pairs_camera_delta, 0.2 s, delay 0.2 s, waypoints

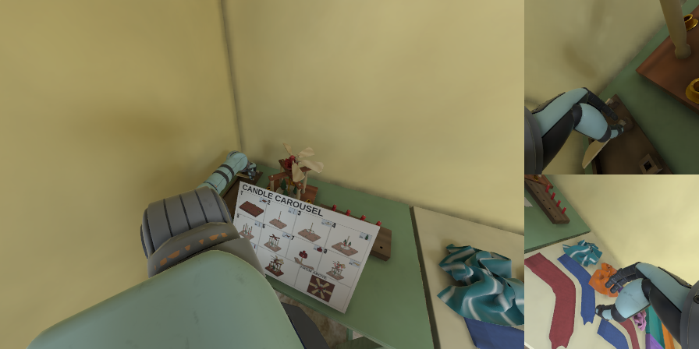R 625 387 53, 12 72 68, 41 -66 62, 32, tips 13 17 104, 20 61 105, 6 62 105. L -51 12 929, 4 74 67, -41 62 -66, 3, tips 13 -28 104, 13 -50 105, 6 -37 62. Base. Head 61 41. Camera 678, -4 -74 -67

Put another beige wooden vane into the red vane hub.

R: position x=+0 y=+0 z=-1 rotation rx=-0.2 ry=+0.1 rz=+0.5 grip=+1 thumb thumb_x=+0 thumb_y=+0 thumb_z=+0 index index_x=+0 index_y=+0 index_z=+0 middle middle_x=+0 middle_y=+1 middle_z=+1 | L: position x=+0 y=+5 z=+5 rotation rx=+0.4 ry=+0.5 rz=+0.6 grip=-2 thumb thumb_x=+0 thumb_y=-4 thumb_z=+0 index index_x=+0 index_y=+7 index_z=+0 middle middle_x=-1 middle_y=+0 middle_z=+0 | base forward=+0 left=+0 turn_left=+0.0 | head pan=-0.4 tilt=+0.0
